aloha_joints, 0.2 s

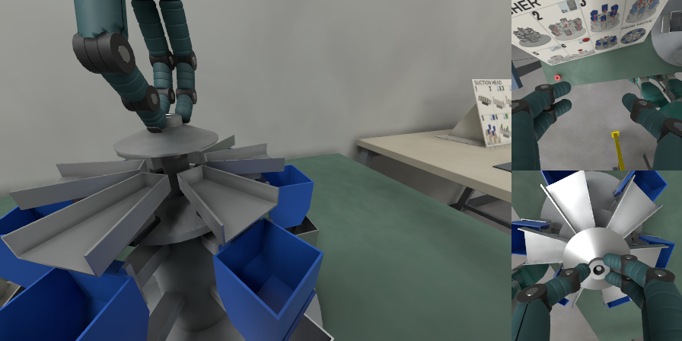R joints 103 38 -67 108 96 -96 111, 385 -1 292, 6 -1 -100, 94 -33 6, 15, tips 0 -16 144, 12 15 145, -12 17 146. L joints 106 114 -72 120 -63 102 -69, 303 412 390, 0 0 -100, -18 -98 0, 59, tips 0 39 145, 12 -38 147, -12 -38 146. Torso joints 472. Base. Head -18 26. Camera 195 -28 315, 86 -28 -44, -31 -95 0
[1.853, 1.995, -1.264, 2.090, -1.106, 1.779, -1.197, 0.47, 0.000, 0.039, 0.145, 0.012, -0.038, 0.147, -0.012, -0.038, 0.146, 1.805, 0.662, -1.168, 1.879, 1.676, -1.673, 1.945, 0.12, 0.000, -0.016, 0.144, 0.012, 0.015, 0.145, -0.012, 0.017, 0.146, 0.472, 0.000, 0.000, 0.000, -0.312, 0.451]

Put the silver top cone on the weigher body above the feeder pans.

[1.853, 1.995, -1.264, 2.090, -1.106, 1.779, -1.197, 0.47, 0.000, 0.039, 0.145, 0.012, -0.038, 0.147, -0.012, -0.038, 0.146, 1.787, 0.659, -1.181, 1.887, 1.654, -1.659, 1.948, 0.00, 0.000, 0.005, 0.134, 0.012, -0.002, 0.138, -0.012, -0.003, 0.138, 0.472, 0.000, 0.000, 0.000, -0.311, 0.451]
